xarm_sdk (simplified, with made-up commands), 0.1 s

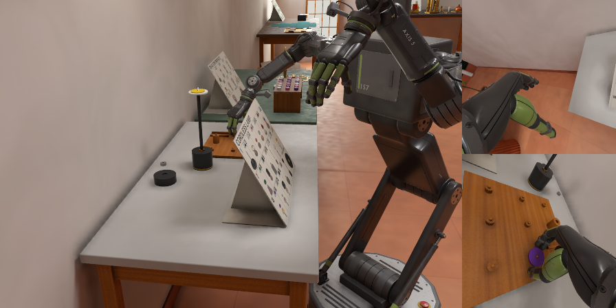R 215 -605 29, 0 0 -100, 99 13 0, 47, tips 15 16 125, 24 78 126, 6 79 125, -10 40 67, -22 39 60. L 549 215 436, 0 0 -100, -100 0 0, 96, tips 15 12 123, 21 -106 124, 4 -106 125, -13 -107 122, -28 -104 102. Base. Camera 1267 873 708, -51 -76 -40, -82 57 -3
right.set_servo_cartesian([214.7, -605.3, 29.4, 179.9, 0.2, 97.3])
right.set_gripper_position(421)
right.move_thumb(15.0, 16.1, 124.7)
right.move_index(24.0, 78.5, 125.6)
right.move_middle(6.0, 78.7, 125.4)
right.move_ring(-9.7, 40.1, 66.5)
right.move_little(-21.7, 39.0, 59.6)
left.set_servo_cartesian([548.9, 214.8, 436.0, 179.9, 0.0, -90.0])
left.set_gripper_position(850)
left.move_thumb(15.0, 12.0, 123.1)
left.move_index(21.1, -105.6, 124.2)
left.move_middle(4.0, -106.2, 125.3)
left.move_ring(-12.6, -106.9, 121.5)
left.move_little(-28.1, -104.4, 102.2)
base.move(0.0, 0.0, 0.0)

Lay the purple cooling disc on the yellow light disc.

right.set_servo_cartesian([214.7, -605.5, 29.4, 179.9, 0.2, 97.3])
right.set_gripper_position(348)
right.move_thumb(15.0, 21.1, 124.7)
right.move_index(23.9, 72.5, 125.6)
right.move_middle(6.0, 73.7, 125.4)
right.move_ring(-10.0, 40.2, 66.9)
right.move_little(-20.9, 39.5, 58.9)
left.set_servo_cartesian([548.9, 214.5, 436.0, 179.9, 0.0, -90.0])
base.move(-0.1, -0.1, 0.0)
